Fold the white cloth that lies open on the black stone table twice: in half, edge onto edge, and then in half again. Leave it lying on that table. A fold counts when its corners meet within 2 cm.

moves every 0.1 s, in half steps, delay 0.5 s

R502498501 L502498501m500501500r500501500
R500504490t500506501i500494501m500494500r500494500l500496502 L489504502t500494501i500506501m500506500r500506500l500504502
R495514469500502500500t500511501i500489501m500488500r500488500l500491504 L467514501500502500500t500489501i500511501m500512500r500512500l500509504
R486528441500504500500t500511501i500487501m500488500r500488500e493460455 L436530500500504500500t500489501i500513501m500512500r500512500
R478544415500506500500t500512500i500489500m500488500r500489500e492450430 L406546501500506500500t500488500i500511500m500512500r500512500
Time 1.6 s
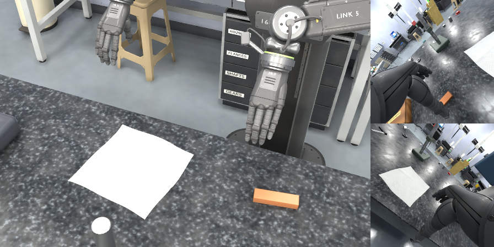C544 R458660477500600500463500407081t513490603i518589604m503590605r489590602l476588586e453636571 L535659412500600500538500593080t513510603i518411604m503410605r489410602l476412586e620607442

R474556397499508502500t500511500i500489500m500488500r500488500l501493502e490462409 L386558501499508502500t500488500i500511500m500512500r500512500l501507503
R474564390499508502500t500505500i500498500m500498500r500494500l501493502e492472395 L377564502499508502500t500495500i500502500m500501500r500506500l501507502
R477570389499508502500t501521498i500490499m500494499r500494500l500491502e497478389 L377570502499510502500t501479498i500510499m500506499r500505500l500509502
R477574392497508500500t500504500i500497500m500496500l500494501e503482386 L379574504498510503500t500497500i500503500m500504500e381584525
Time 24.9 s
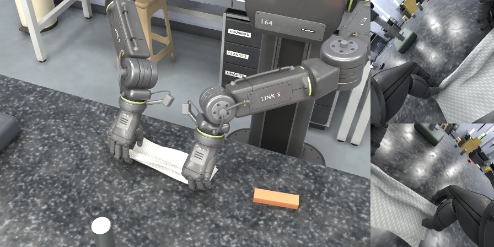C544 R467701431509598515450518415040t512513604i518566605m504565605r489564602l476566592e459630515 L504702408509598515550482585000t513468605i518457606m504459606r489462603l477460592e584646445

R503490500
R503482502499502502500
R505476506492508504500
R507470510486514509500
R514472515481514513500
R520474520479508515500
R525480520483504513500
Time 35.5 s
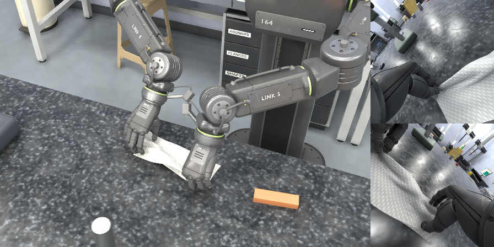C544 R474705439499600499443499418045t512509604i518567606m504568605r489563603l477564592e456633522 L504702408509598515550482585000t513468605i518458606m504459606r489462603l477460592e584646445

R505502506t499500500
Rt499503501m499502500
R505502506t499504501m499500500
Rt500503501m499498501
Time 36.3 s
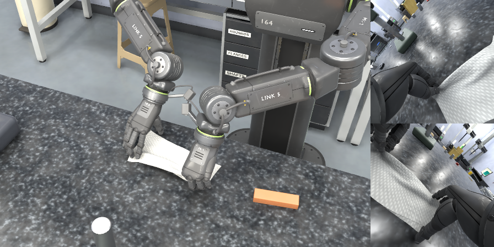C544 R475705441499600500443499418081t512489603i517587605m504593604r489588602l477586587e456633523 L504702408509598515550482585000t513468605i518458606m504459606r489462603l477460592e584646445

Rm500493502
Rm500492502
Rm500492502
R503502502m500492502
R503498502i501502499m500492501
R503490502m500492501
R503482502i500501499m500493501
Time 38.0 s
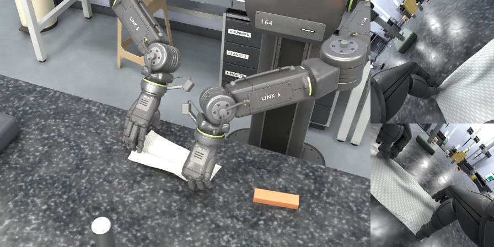C544 R475699441500600500454500411081t513491604i518585606m503587605r489588602l477586587e454631528 L504702408509598515550482585000t513468605i518458606m504459606r489462603l477460592e584646445

R473464513500454500500
R473464513500454500500
R472466514500454500500
R471468513500454500500
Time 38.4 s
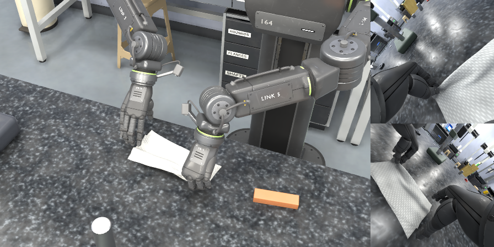C544 R472692442500600501477501403081t513491604i518585606m503587605r489588602l477586587e453629535 L504702408509598515550482585000t513468605i518458606m504459606r489462603l477460592e584646445

R469470515500454500500
R469470515500452500500
R472472514498454499500
R476476512498460499500
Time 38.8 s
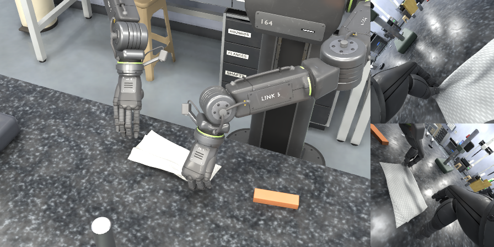C544 R467687444500600501502501400081t513491604i518585606m503587605r489588602l477586587e452629540 L504702408509598515550482585000t513468605i518458606m504459606r489462603l477460592e584646445

R482482511498470499500
R490488507500482500500
hold
hold
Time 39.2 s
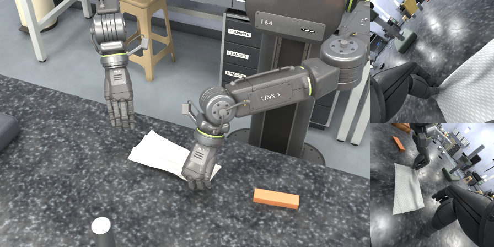C544 R462682446500600501527501404081t513491604i518585606m503587605r489588602l477586587e451631542 L504702408509598515550482585000t513468605i518458606m504459606r489462603l477460592e584646445

hold
hold
R505502494500508500500t500506501i500498500m500495501r500495500l500497502
R511508485500518500500t500512501i500492500m500489501r500490500l500492504
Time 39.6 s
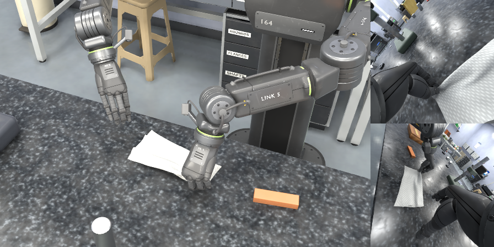C544 R459679447501600500542500409081t513491604i518585606m503587605r489588602l477586587e451632542 L504702408509598515550482585000t513468605i518458606m504459606r489462603l477460592e584646445

R516514475500530500500t500513500i500491499m500488500r500488500l500491504e504488481
R520520465499538502500t500510500i500494499m500489500r500488500l500490503e506484475
R524524460499542502500t500509499i500493499m500489499r500488500l500490502e509478464
R522526459499546502500t500512500i500489500m500488500r500488500l500488501e509484460
R524528460499546502500t500512500i500489500m500488500r500488500l500488500e512482457
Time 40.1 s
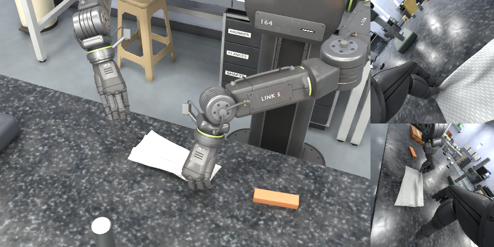C544 R459680447501600501541500409077t513494605i517583606m503585605r489585602l477585587e451631541 L504702408509598515550482585000t513468605i518458606m504459606r489462603l477460592e584646445

R523530462499546502500t500509500i500489500m500495500r500495500l500496500
R523532462499546502500t500503500i500495500m500495500r500496500l500496500
R521534464497546500500m500499500r500498500e512504449
R520536465497548500500t500508498i500495499m500496499e512510449
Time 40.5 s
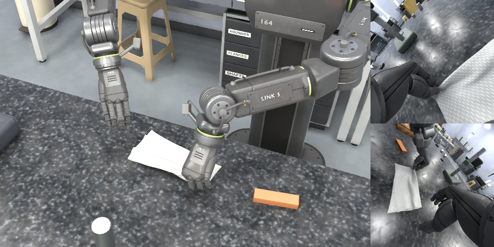C544 R461683442501600501524501403054t513507605i517574605m503572605r489572602l477573592e452629538 L504702408509598515550482585000t513468605i518458606m504459606r489462603l477460592e584646445

R519538467497546500500t500501500i500498500m500499500
R517538473497544500500t500507498i500495499m500497499
R515534479499538502500t500498500i500501500m500500501
R511530485499532502500t500498500
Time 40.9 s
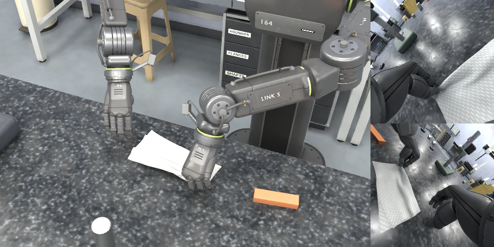C544 R464688435500600501496501400031t513518605i517561605m503561605r489561602l477563592e454626529 L504702408509598515550482585000t513468605i518458606m504459606r489462603l477460592e584646445

R509526491499526502500m500501500
R505520496499520502500t500498501
R504516498499516502500
R503510500
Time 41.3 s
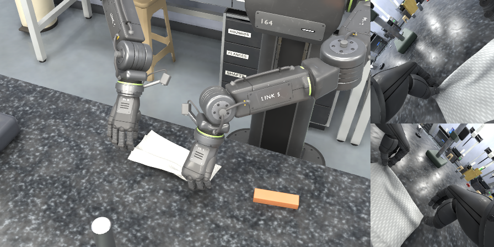C544 R467695430500600500472500404023t513523603i517557605m503558605r489560602l477561592e456628522 L504702408509598515550482585000t513468605i518458606m504459606r489462603l477460592e584646445

R502506501500508500500
hold
R503500502
hold
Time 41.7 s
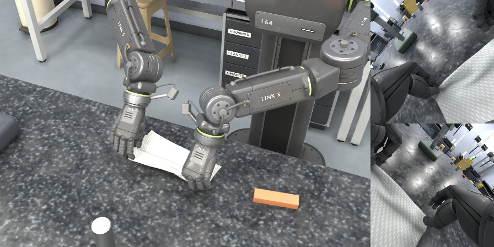C544 R468699428500600500458500409027t513520604i517559605m503559605r489560602l477561592e458630519 L504702408509598515550482585000t513468605i518458606m504459606r489462603l477460592e584646445

hold
R503500502
R504506501
R504510501499500502500
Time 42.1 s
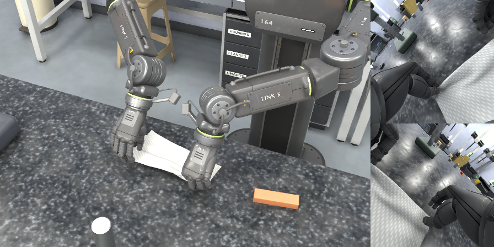C544 R468700428500600500454500411027t513519604i517559605m503559605r489560602l477561592e458630518 L504702408509598515550482585000t513468605i518458606m504459606r489462603l477460592e584646445

R503514500
R502512501
R503510502
R503508502
R503506502
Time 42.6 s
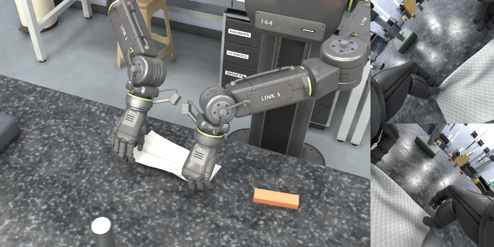C544 R468701428500600500454500411027t513519604i517559605m503559605r489560602l477561592e458631518 L504702408509598515550482585000t513468605i518458606m504459606r489462603l477460592e584646445

R502506501
hold
R502504501
R504504501
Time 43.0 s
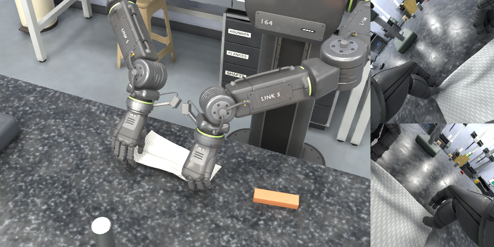C544 R468703428499600499454499411027t513519604i517559605m503559605r489560602l477561592e458632517 L504702408509598515550482585000t513468605i518458606m504459606r489462603l477460592e584646445

R504504501
R503504502
R502506501
hold
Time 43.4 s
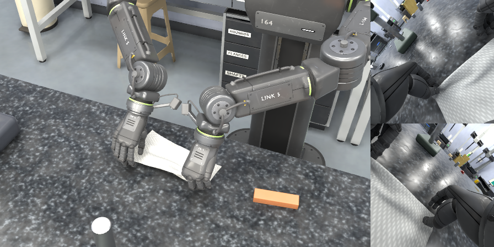C544 R468704428499600499454499411027t513519604i517559605m503559605r489560602l477561592e458632517 L504702408509598515550482585000t513468605i518458606m504459606r489462603l477460592e584646445

hold
hold
L502492501498500503500
L500484500495500504500
L497474500492500504500e510502497
